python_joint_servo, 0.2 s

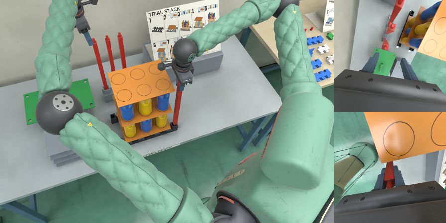R joints 109 49 -98 131 -77 87 16, 563 -140 1109, 0 0 -100, 91 -42 0, 20. L joints 112 14 -109 58 -57 91 112, 965 20 1209, -11 -11 -99, -95 32 7, 60. Torso joints 671. Base. Camera 149 414 1997, 34 -40 -85, -71 -70 4
right.servo_j([1.906, 0.849, -1.707, 2.285, -1.336, 1.517, 0.278])
right.gripper.move(0.020)
left.servo_j([1.952, 0.248, -1.906, 1.013, -0.990, 1.581, 1.957])
left.gripper.move(0.060)
torso.move(0.671)
base.move(0.000, 0.000, 0.000)

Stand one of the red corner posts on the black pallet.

right.servo_j([1.906, 0.844, -1.706, 2.282, -1.335, 1.517, 0.281])
right.gripper.move(0.000)
left.servo_j([1.948, 0.203, -1.946, 1.043, -1.094, 1.511, 1.914])
base.move(0.000, 0.000, 0.001)
